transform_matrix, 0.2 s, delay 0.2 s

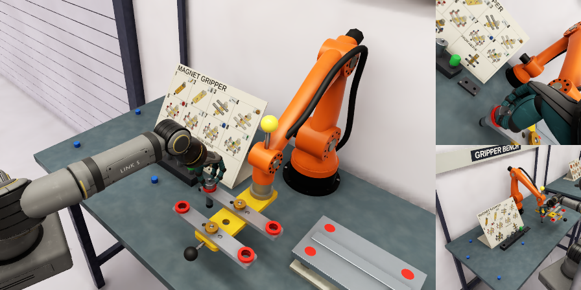R 542 -170 176, 0 -2 -100, 99 15 0, 17, tips 14 24 104, 19 52 105, 3 54 105. Base. Camera 214 -746 782, 42 69 -60, 86 -51 1
matrix: -0.146 0.989 0.000 0.542 0.989 0.146 -0.017 -0.170 -0.017 -0.002 -1.000 0.176; gripper: 0.017; thumb: 0.014 0.024 0.104; index: 0.019 0.052 0.105; middle: 0.003 0.054 0.105
base: 0.000 0.000 0.000

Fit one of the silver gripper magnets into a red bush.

matrix: -0.145 0.989 -0.004 0.541 0.989 0.145 -0.017 -0.170 -0.016 -0.006 -1.000 0.174; gripper: 0.022; thumb: 0.014 0.020 0.104; index: 0.018 0.055 0.105; middle: 0.003 0.058 0.106
